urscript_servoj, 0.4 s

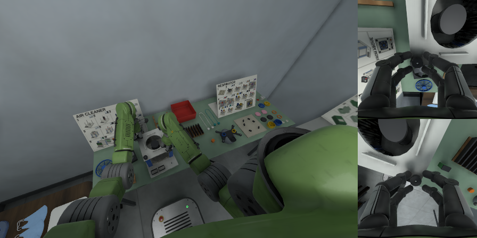R joints -15 -31 84 45 138 122 -146, 448 -102 173, 0 0 -100, 47 -88 0, 20, tips 19 -18 147, 18 18 147, -18 18 147, -18 -18 147. L joints -14 33 3 69 130 134 146, 592 75 173, 0 0 -100, -100 -3 0, 20, tips 19 18 147, 18 -18 146, -18 -18 146, -18 18 147. Torso joints 846. Base. Head -21 52. Camera 105 -27 886, 58 -22 -79, -35 -94 0
servoj([-0.2561, -0.5344, 1.4668, 0.7861, 2.4080, 2.1285, -2.5415]) # right
rq_move(214) # right
set_thumb([0.019, -0.018, 0.147]) # right
set_index([0.018, 0.018, 0.147]) # right
set_middle([-0.018, 0.018, 0.147]) # right
set_ring([-0.018, -0.018, 0.147]) # right
servoj([-0.2367, 0.5792, 0.0591, 1.2085, 2.2687, 2.3428, 2.5402]) # left
rq_move(214) # left
set_thumb([0.019, 0.018, 0.147]) # left
set_index([0.018, -0.018, 0.146]) # left
set_middle([-0.018, -0.018, 0.146]) # left
set_ring([-0.018, 0.018, 0.147]) # left
set_torso([0.846])
set_base([0.000, 0.000, 0.0000])
set_head([-0.3596, 0.9013])

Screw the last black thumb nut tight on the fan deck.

servoj([-0.2575, -0.5385, 1.4859, 0.7744, 2.4042, 2.1364, -2.7095]) # right
set_thumb([0.019, -0.019, 0.147]) # right
set_index([0.018, 0.019, 0.147]) # right
servoj([-0.2352, 0.5745, 0.0591, 1.2271, 2.2604, 2.3575, 2.6949]) # left
set_thumb([0.019, 0.018, 0.146]) # left
set_middle([-0.018, -0.017, 0.146]) # left
set_torso([0.843])
set_base([0.000, 0.000, 0.0001])
set_head([-0.3586, 0.9013])
